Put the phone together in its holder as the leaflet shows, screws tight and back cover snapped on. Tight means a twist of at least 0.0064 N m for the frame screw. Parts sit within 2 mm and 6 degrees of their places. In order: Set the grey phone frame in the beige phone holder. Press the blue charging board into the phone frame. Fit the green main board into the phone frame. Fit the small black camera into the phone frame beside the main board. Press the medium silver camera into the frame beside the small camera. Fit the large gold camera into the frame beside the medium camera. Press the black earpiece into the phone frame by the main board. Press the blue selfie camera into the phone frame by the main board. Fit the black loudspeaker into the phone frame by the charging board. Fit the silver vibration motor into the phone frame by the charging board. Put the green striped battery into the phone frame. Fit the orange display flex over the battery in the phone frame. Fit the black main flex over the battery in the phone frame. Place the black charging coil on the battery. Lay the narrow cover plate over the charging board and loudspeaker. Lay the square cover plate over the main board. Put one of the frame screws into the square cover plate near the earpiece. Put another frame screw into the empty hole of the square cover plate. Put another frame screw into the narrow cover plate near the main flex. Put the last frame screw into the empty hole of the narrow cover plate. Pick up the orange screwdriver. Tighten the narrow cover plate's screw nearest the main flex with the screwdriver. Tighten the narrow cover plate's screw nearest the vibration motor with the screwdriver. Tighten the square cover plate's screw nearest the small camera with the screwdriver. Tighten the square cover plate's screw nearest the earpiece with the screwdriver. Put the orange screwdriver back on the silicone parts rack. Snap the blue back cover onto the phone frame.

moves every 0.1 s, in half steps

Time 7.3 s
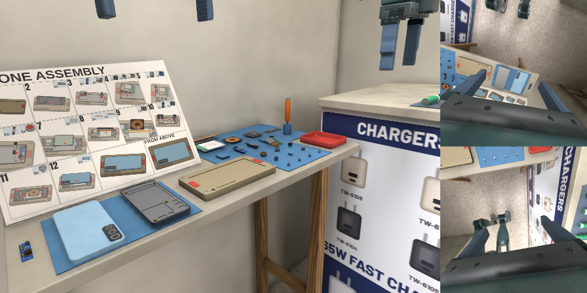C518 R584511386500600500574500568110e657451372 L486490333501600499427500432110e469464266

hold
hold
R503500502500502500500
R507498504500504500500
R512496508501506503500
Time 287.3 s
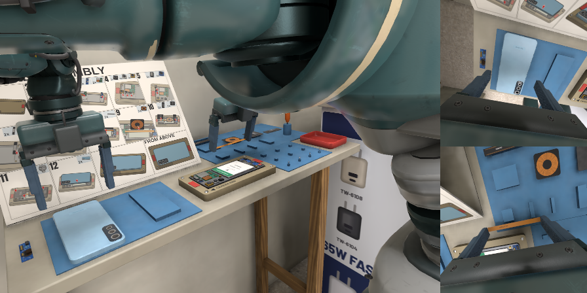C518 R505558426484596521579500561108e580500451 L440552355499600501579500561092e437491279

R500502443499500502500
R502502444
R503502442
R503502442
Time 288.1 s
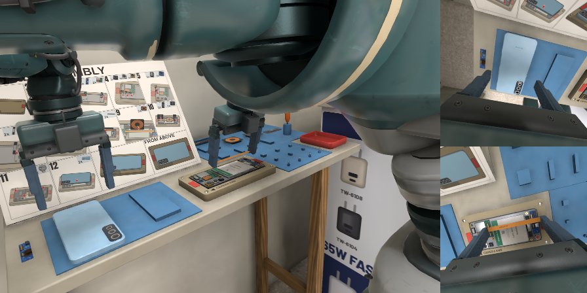C518 R505559404483596521579501561108e568503446 L440552354498600501579500561092e437491279

R502506477499500502500
R503506480
R502506487
R500506493
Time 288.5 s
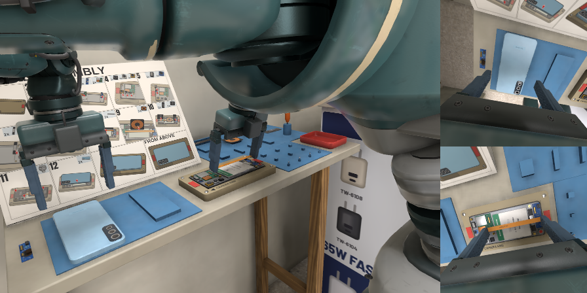C518 R506560400482596521579501561108e567504445 L440552355498600501579500561092e437491279

R500506497
R500506497
R501506498
R500506500
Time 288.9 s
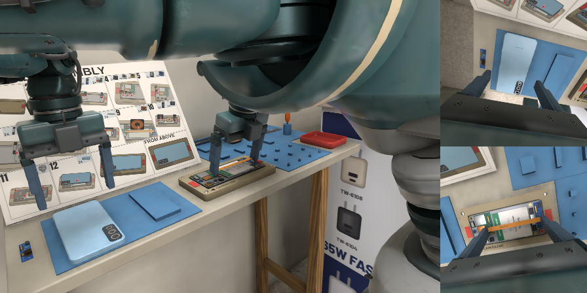C518 R506561399482596521579501561108e566505445 L440552355498600501579500561092e437491279

hold
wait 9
R501502498
R501504498
hold
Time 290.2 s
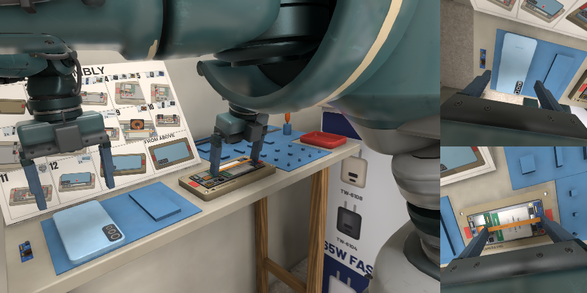C518 R506562399482596521579501561108e566505445 L440552355498600501579500561092e437491279

R501502498
R501502498
hold
R498502499
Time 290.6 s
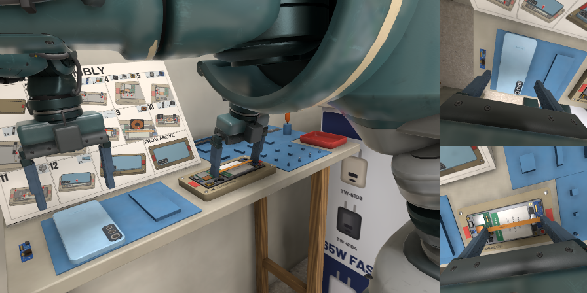C518 R506562399482596521579502561108e566505445 L440552355498600501579500561092e437491279

hold
R499502502
hold
hold
R500500500
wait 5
R500500500500500500514
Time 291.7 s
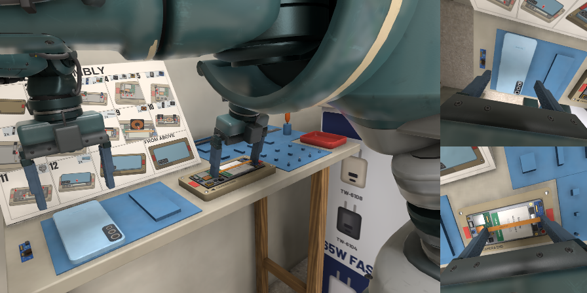C518 R506563399482596521579501561108e566506444 L440552355498600501579500561092e437491279

hold
hold
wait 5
R500498500
R500496500
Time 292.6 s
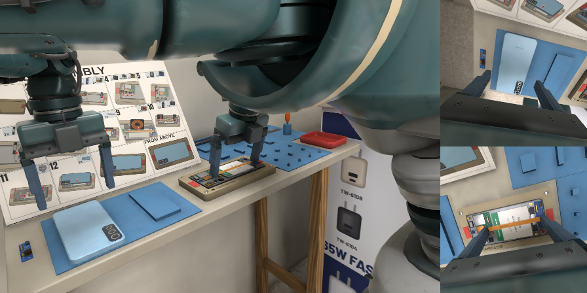C518 R506562399482596521579501561110e566506444 L440552355498600501579500561092e437491279

R500496500
R500496500
R500494500
hold
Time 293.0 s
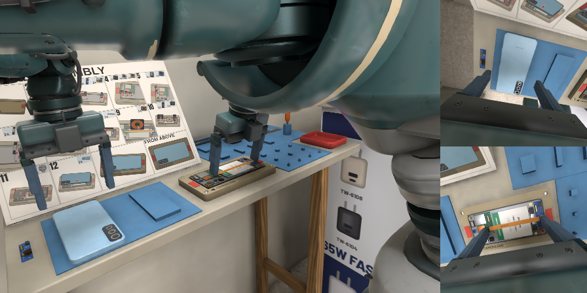C518 R506562399482596521579501561110e566505445 L440552355498600501579500561092e437491279

R500496500
hold
hold
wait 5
R500500500498500499483
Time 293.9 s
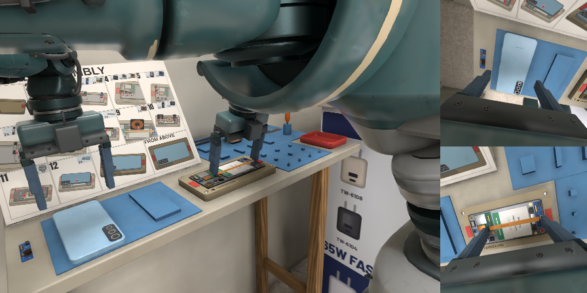C518 R506561399482596521579501561110e566505445 L440552355498600501579500561092e437491279

R499502502494500495500
R498502503489500492500
R498502503487500490500
R498502503488500489500
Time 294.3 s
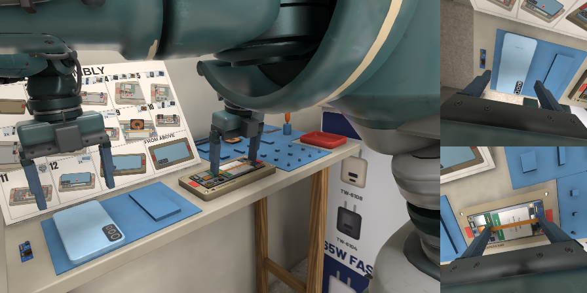C518 R505561399488598513579501561097e567505445 L440552355498600501579500561092e437491279

R498500503490500490500
R498500503489500492500
R498500503489500492500
R498502503490500490500
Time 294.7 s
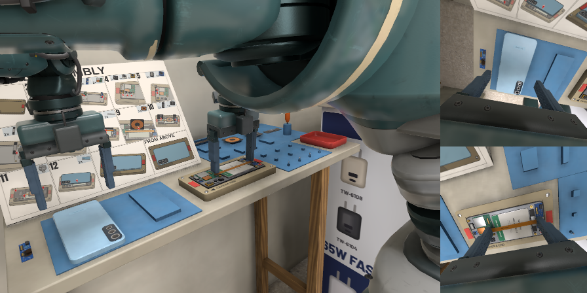C518 R505561400495600505579501561093e567506445 L440552355498600501579501561092e437491279

R498500503490500490500
R498500503490500493500
R499502502
R500502500498500499500
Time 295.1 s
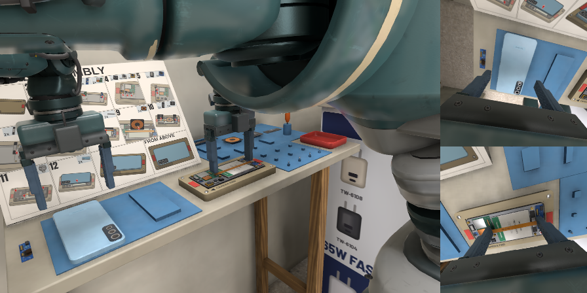C518 R504561401499600500579501561093e567506445 L440552355498600501579501561092e437491279

R501502498
hold
R502502501
R502502501
hold
R501502498
